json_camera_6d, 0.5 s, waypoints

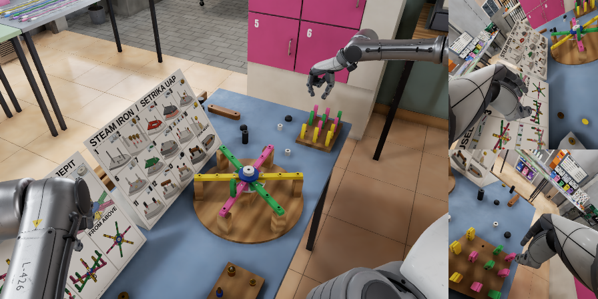R 336 -199 1255, 3 76 65, -87 -30 39, 12, tips 15 30 135, 16 70 135, 7 47 81, -11 44 72. L -276 163 677, 2 75 66, 7 65 -75, 32, tips 15 -27 134, 25 -75 135, 7 -75 135, -11 -44 71. Base. Camera 804, -2 -76 -66
{"right": {"position": [0.336, -0.199, 1.255], "rotation": [-0.489, 0.578, -0.654, -0.872, -0.301, 0.386], "gripper": 0.012, "thumb": [0.015, 0.030, 0.135], "index": [0.016, 0.070, 0.135], "middle": [0.007, 0.047, 0.081], "ring": [-0.011, 0.044, 0.072]}, "left": {"position": [-0.276, 0.163, 0.677], "rotation": [0.997, -0.060, 0.038, 0.068, 0.654, -0.754], "gripper": 0.032, "thumb": [0.015, -0.027, 0.134], "index": [0.025, -0.075, 0.135], "middle": [0.007, -0.075, 0.135], "ring": [-0.011, -0.044, 0.071]}, "base": [0.000, 0.000, 0.000]}

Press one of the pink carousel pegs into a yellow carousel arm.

{"right": {"position": [0.340, -0.186, 1.274], "rotation": [-0.481, 0.583, -0.655, -0.877, -0.301, 0.376], "gripper": 0.012, "thumb": [0.015, 0.030, 0.135], "index": [0.016, 0.070, 0.135], "middle": [0.007, 0.047, 0.081], "ring": [-0.011, 0.044, 0.071]}, "left": {"position": [-0.276, 0.162, 0.677], "rotation": [0.997, -0.060, 0.039, 0.068, 0.655, -0.752], "gripper": 0.032, "thumb": [0.014, -0.026, 0.134], "index": [0.025, -0.074, 0.135], "middle": [0.007, -0.076, 0.135], "ring": [-0.011, -0.044, 0.071]}, "base": [0.000, 0.000, 0.000]}
